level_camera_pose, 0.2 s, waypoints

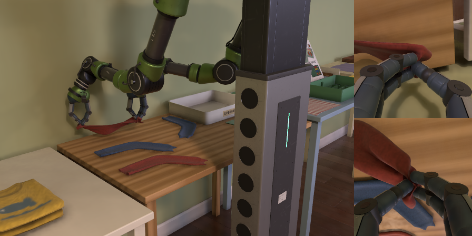R -180 487 1541, 0 100 0, 78 0 62, 0, tips 0 -8 145, 12 5 147, -12 6 146. L -414 488 1480, 0 100 0, -91 0 -41, 0, tips 0 6 145, 12 -3 147, -12 -4 147. Base. Camera 589, 0 31 95, 100 1 0
R455622635500600500578500562000t500500500i500500500m500500500 L397622620500600500409500459000t500500500i500500500m500500500 B500500500

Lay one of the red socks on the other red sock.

R468621623501600500578500563000t500525486i500481490m500482491 L409621607500600500409500458000t500475485i500520489m500520489
